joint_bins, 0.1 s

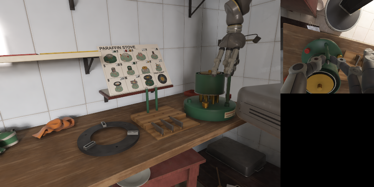R joints 8 4 1 125 -14 61 -147, 449 -39 241, -2 3 -100, -53 85 4, 7, tips 0 -15 175, 30 107 171, 0 16 177, -30 98 176. Torso joints 805. Base. Camera -228 487 355, 96 -12 -25, -14 -99 -6

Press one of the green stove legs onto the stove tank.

128 129 128 128 128 127 128 0 128 128 128 128 128 128 128 128 128 128 128 128 128 128 128 128
